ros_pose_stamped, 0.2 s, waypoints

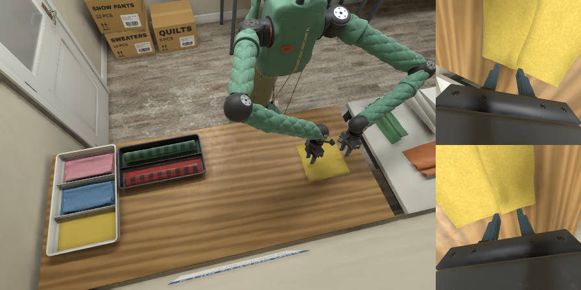R 719 -24 77, 33 0 -94, 94 -1 33, 36. L 720 187 79, 33 0 -95, -95 0 -33, 36. Base. Camera 1063 -653 1272, -42 10 -90, 23 97 1
right_pose: {position: {x: 0.7186, y: -0.0237, z: 0.0774}, orientation: {x: 0.699, y: 0.695, z: 0.118, w: 0.118}}
right_gripper: {position: 0.0359}
left_pose: {position: {x: 0.7198, y: 0.1874, z: 0.0794}, orientation: {x: -0.696, y: 0.698, z: -0.117, w: 0.117}}
left_gripper: {position: 0.0357}
base: {forward: 0.0000, left: 0.0000, turn_left: 0.000}

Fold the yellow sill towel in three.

right_pose: {position: {x: 0.6524, y: -0.0210, z: 0.0843}, orientation: {x: 0.706, y: 0.702, z: 0.067, w: 0.068}}
left_pose: {position: {x: 0.6560, y: 0.1897, z: 0.0855}, orientation: {x: -0.705, y: 0.707, z: -0.034, w: 0.036}}
base: {forward: 0.0001, left: -0.0001, turn_left: -0.001}
